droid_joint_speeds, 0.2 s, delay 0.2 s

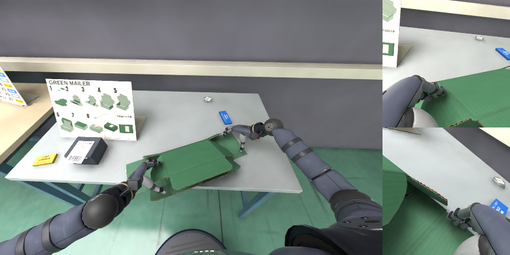R joints 14 46 -17 91 72 -57 -15, 524 -298 17, -6 25 -97, 90 44 5, 96, tips 14 -13 122, 21 106 124, 4 106 125, -13 107 121, -28 103 103. L joints 18 53 -61 140 2 -56 105, 366 60 100, 9 -66 -75, -99 -12 -1, 96, tips 15 12 123, 21 -101 126, 4 -106 125, -13 -107 122, -28 -105 102. Torso joints 693. Base. Head -10 48. Camera 123 -11 623, 66 -12 -74, -17 -98 0

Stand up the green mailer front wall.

[0.00, 0.00, 0.00, 0.00, 0.00, 0.00, 0.00, 0.07, 0.000, 0.000, 0.000, 0.000, 0.000, 0.000, 0.000, 0.000, 0.000, 0.000, 0.000, 0.000, 0.000, 0.000, 0.000, 0.02, 0.16, 0.23, -0.09, 0.43, 0.46, 0.37, 0.00, 0.000, 0.000, 0.000, 0.000, 0.000, 0.000, 0.000, 0.000, 0.000, 0.000, 0.000, 0.000, 0.000, 0.000, 0.000, 0.000, 0.000, 0.000, 0.00, 0.00, 0.00]
